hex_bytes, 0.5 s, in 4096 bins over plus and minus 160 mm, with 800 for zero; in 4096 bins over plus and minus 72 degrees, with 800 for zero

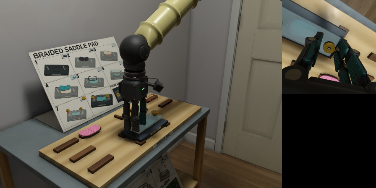R -20 387 721, -1 100 0, -44 0 -90, 36. Camera 460, 0 37 93, 100 0 0

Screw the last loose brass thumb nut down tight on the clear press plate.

7FC80780680C7F97F7FFF
